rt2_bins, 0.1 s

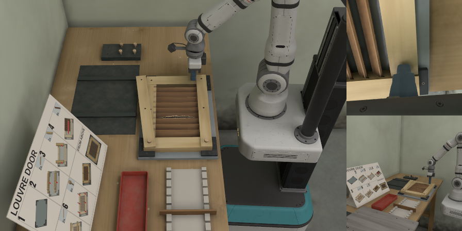R 356 -56 42, 0 0 -100, 6 -100 0, 0. Base. Camera 374 1135 1175, 3 -66 -75, -100 -5 0

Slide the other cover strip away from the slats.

0 125 128 128 128 128 128 254 128 128 128
